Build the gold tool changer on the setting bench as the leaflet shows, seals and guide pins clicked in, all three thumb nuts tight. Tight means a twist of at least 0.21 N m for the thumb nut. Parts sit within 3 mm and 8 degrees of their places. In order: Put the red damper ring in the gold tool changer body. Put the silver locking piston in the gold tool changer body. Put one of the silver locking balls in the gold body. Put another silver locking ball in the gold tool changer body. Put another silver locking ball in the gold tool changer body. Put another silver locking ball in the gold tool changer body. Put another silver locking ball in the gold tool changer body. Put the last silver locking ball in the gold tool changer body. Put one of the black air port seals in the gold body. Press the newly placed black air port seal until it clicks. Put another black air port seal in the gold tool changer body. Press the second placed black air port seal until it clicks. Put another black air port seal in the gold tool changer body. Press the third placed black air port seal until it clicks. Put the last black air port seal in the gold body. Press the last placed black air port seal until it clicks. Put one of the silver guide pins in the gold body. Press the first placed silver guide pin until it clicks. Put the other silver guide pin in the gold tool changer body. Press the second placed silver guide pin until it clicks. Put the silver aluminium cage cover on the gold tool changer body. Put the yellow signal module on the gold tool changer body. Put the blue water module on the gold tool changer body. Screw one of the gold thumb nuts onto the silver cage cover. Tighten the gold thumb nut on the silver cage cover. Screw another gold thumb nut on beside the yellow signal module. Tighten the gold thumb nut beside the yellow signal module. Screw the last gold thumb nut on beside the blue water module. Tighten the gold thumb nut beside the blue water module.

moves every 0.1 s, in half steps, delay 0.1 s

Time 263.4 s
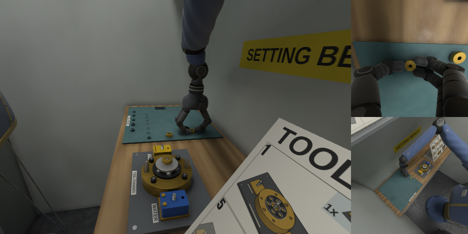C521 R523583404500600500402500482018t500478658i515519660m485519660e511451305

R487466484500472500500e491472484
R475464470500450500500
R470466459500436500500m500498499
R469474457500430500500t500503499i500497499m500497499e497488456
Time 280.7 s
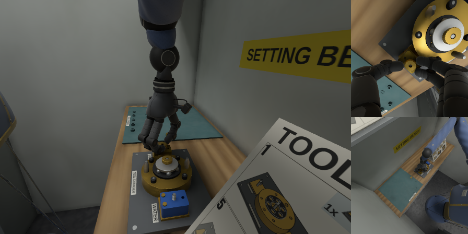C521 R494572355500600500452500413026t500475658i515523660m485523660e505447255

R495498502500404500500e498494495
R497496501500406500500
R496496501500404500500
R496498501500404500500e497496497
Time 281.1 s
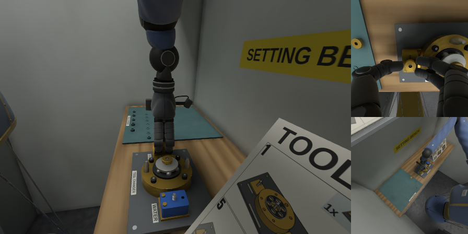C521 R494572355500600500522500402026t500475658i515523660m485523660e504445256

R496498499501404498500
R496496501500406500500e498494499
R496496501500404500500t500502500i500499500m500498500
R497498501500406500500t500505500i500495500m500495500e498496499
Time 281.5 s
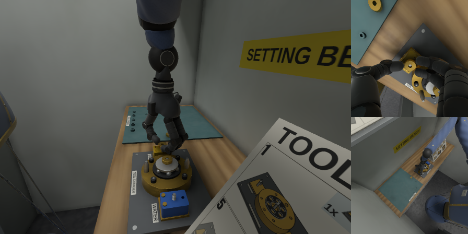C521 R494572355500600500582500442026t500475658i515523660m485523660e504444257

R498498499500404500500
R498496499500424500500t500499500i500495500m500495500
R498496499500462500500i500495500m500501500
Ri500495500
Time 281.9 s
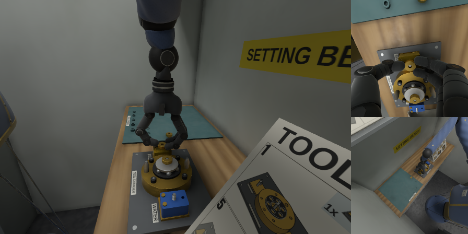C521 R493572355500600500600500506019t500478659i515519660m485519660e503442257

Ri500501500m500499500
R496498501t500502499i500500499m500497499
R496498501501518498500t500504499i500499499m500496499e499500497
R497498501501556498500t500503499
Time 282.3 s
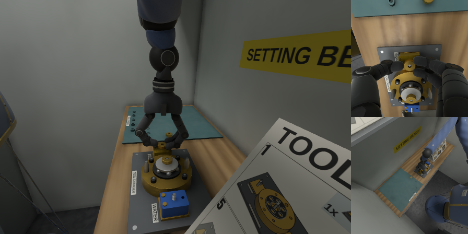C521 R494572355500600500600500510019t500476658i515518660m485519660e503442257

R497498503500584500500
R497498501500594500500t500502499i500498499e503512497
R497498501500598500500t500503499m500496498
R497498501500596500500i500497499m500495498e502512494
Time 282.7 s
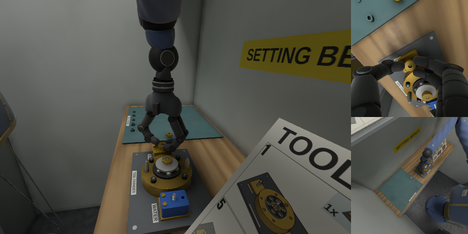C521 R494572355500600500590500457017t500478658i515517660m485519660e504443256

R497498501500596500500t500503499
R497498503500596500500t500504499e504512495
R497498503500596500500
R497498501500594500500e502512494
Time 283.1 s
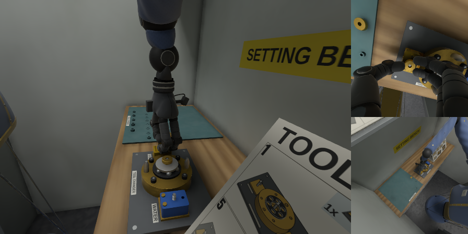C521 R494572355500600500538500407017t500479658i515517660m485519660e504445256

R497498501500594500500i500496498m500494497
R497498501500596500500e503514492
R497498501501596498500
R497498501501594498500e502512494
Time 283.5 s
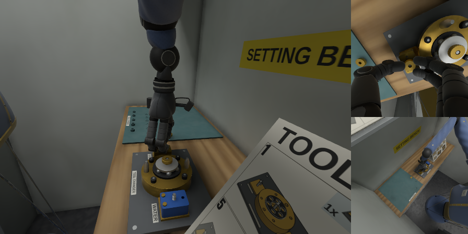C521 R494572355500600500466500406017t500479658i515517660m485519660e505447255

R497498501500596500500
R497498501500596500500e502512494
R497498501500594500500
R497498501500596500500e503512492
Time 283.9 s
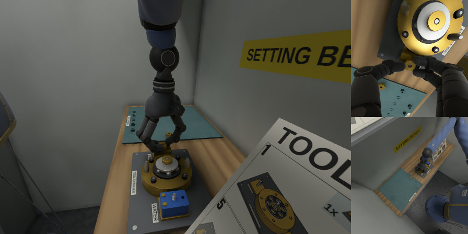C521 R494572355500600500412500452017t500479658i515517660m485519660e505449255

R497498501500596500500
R497498501500596500500e502512494
R497498501500596500500
R497498501500596500500e501510492
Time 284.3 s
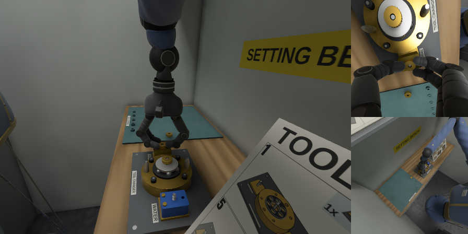C521 R494572355500600500402500522017t500479658i515517660m485518660e505451254

R497498501500596500500
R497498501500596500500
R497498501500596500500e501510496
R497498501500596500500
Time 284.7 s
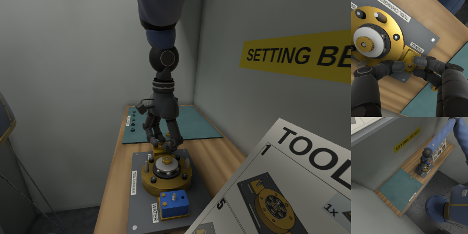C521 R494572355500600500442500582017t500479658i515517660m485518660e506453253

R497498501500596500500e500508494
R497498501500596500500
R497498501500594500500
R497498501500596500500e501510496
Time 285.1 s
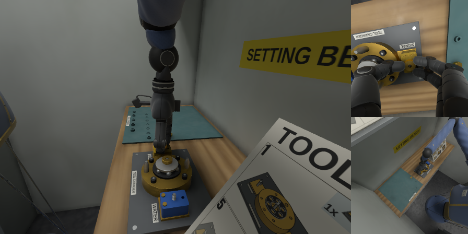C521 R494572355500600500511500599017t500479658i515517660m485518660e506454253

R497498501500596500500t500502499i500498499m500497499
R497498501500596500500t500501500i500499500m500500501
R497498501500584500500t500499500i500502500m500502500e500508494
R497498501500546500500t500497500i500503500m500503500
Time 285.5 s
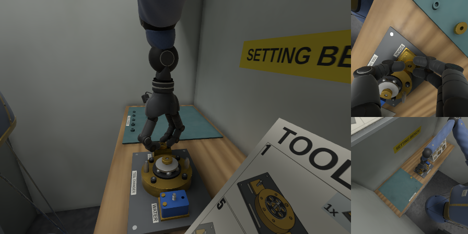C521 R493572355500600500575500567017t500478658i515517660m485518660e507456253

R497498501500514500500t500496500i500505500m500504500
Rm500503500
Ri500504500m500503500
R497496501501488498500t500501500
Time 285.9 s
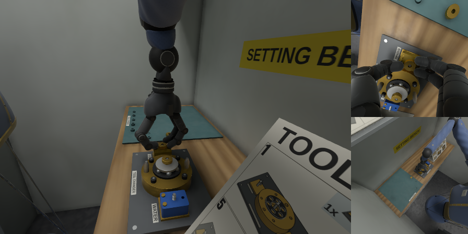C521 R494572355500600500587500550024t500475658i515521660m485522661e507455253

R498496499501452498500t500501500
R496496499498418499500e499498497
R498498499498406499500
R497498501500404500500e498496495
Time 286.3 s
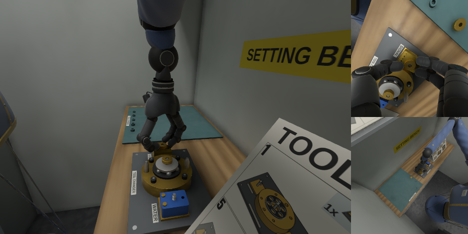C521 R494572355500600500566500576026t500475658i515523660m485524661e507455253

R498498499500406500500
R497496501500406500500e498498499
R497498501500404500500
R499498502500404500500e498496499
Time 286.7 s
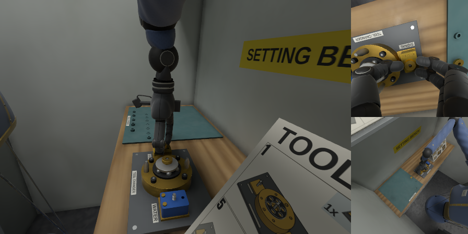C521 R494572355500600500499500600026t500475658i515524660m485524661e506454253

R500498500498406499500
R499496502498404499500e499492497
R497496501500406500500
R497496501500406500500e497496497
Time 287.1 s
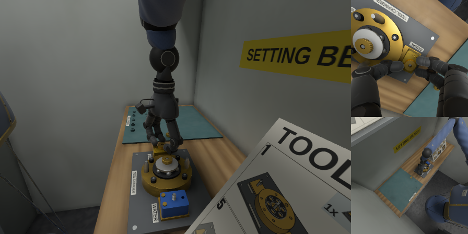C521 R494572355500600500432500573026t500475658i515524660m485524661e506452254

R497498501500406500500
R499498504501406498500e498496499
R499498504501404498500
R497496501500404500500
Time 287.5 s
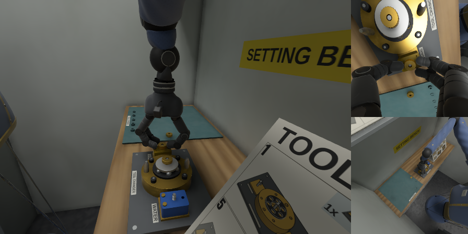C521 R494572355500600500400500510026t500475658i515524660m485524661e505450254

R497496501500406500500e497496501
R497496501500404500500
R497496503501406498500e497494501
R496498501501404498500
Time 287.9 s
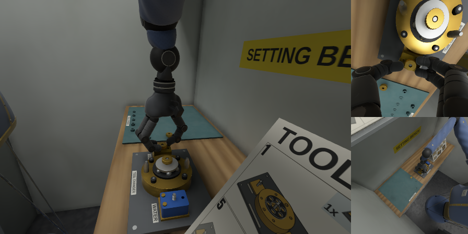C521 R494572355500600500419500441026t500475658i515524660m485524661e505449255

R496498501500406500500e498496499
R496498501498406499500
R497496503500404500500e497494501
R497496501500404500500
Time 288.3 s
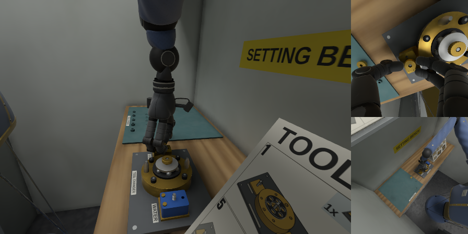C521 R494572355500600500478500402026t500475658i515524660m485524661e505447256

R496496501500404500500
R496498501500404500500e498496499
R496498501500404500500
R496496501500404500500e496494499
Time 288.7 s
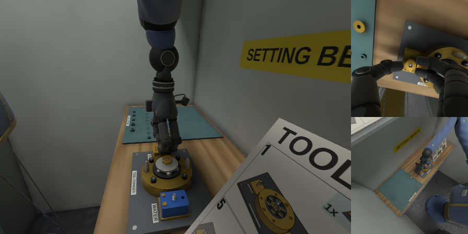C521 R494572355500600500549500413026t500475658i515524660m485524661e504445256

R496498501500404500500
R498498499501404498500t500505500i500495500m500494499e496496499
R498498499500406500500
R496496499500412500500i500495500
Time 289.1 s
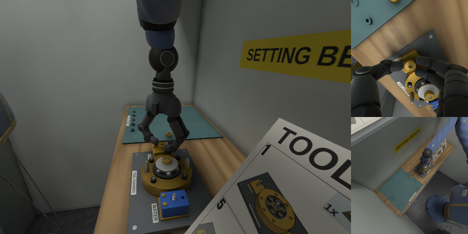C521 R494572355500600500595500468024t500476658i515523660m485523661e503443257

R498496499500446500500t500498500i500495500m500499500e497498497
R497498501500482500500i500495500
R497498501i500495500m500501500
Rt500501500i500499500m500499500
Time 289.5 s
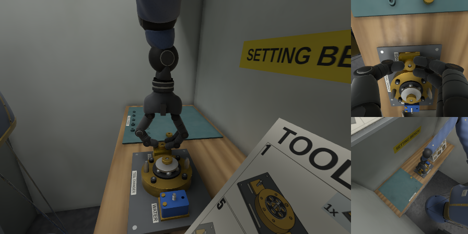C521 R494572355500600500599500510019t500477659i515517660m485519660e503442257

R496498501500508500500t500503499i500498498m500498499
R496498501500540500500t500505498i500497498m500496499
R497498501500576500500e504512495
R497498501500594500500t500504498m500496498
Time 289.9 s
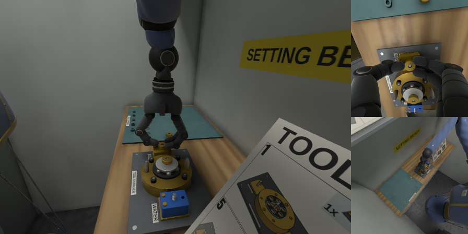C521 R494572355500600500600500498017t500478658i515516660m485519660e503442257

R496498501500598500500e503512492
R496498501500596500500t500503499i500496498
R497498501500598500500
R497498501500596500500m500495498e503514497
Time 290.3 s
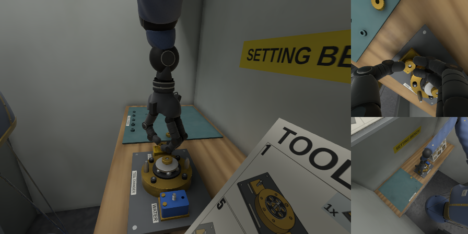C521 R494572355500600500574500432017t500479658i515517660m485519660e504444256

R496498501500596500500
R495498502501596498500e503512499
R497498501500598500500
R497498503500596500500e502510494
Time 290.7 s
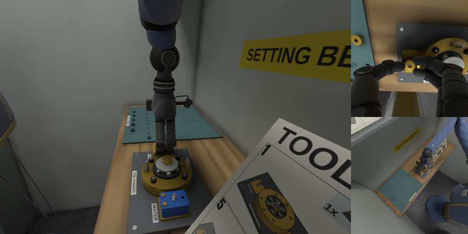C521 R494572355500600500510500401017t500479658i515517660m485519660e504446256

R497498503500596500500
R497498503500596500500e503514497
R497498503500596500500
R497498503501596498500e502510494
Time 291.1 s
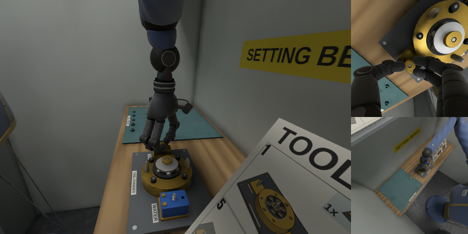C521 R494572355500600500441500419017t500479658i515517660m485519660e505448255

R497498503501596498500
R497498503500596500500e501508496
R499498504500596500500
R499498504500596500500
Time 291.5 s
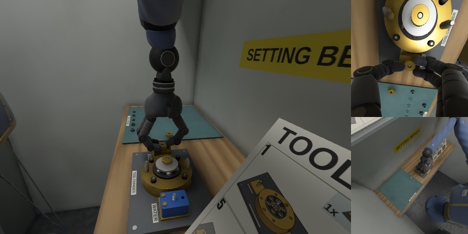C521 R494572355500600500402500478017t500479658i515517660m485519660e505449254

R499498504500598500500e503514492
R499498504500596500500
R499498504500596500500e501510496
R499498502500598500500
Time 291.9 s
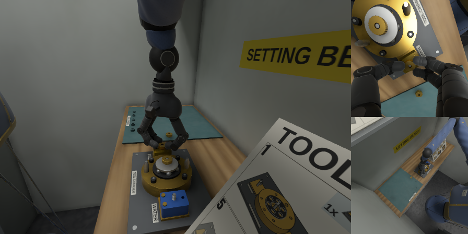C521 R494572355500600500413500549017t500479658i515517660m485519660e506452253

R499498502500598500500e501510496
R499498502500598500500
R499498502500598500500
R499496502500596500500e501510498
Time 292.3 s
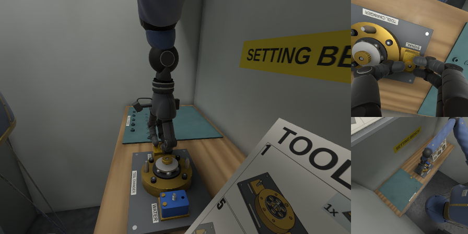C521 R494572355500600500468500595016t500479658i515516660m485519660e506453253

R499496502500596500500
R499498502501598498500e501510498
R497498501500596500500t500502499i500497498m500497498
R497498501500596500500t500501500i500499500m500499500e501508496
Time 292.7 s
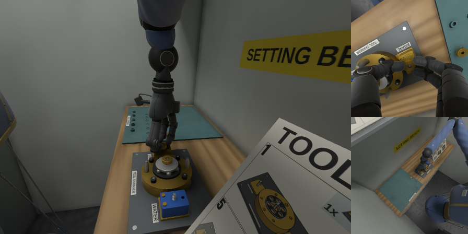C521 R493572355500600500539500592016t500478658i515516660m485518660e507454253

R498498499500592500500t500499500i500501500m500501500
R498498499500564500500t500498500i500503500m500503500
Rt500496500i500504500m500504500
Rt500496500i500504500m500504500
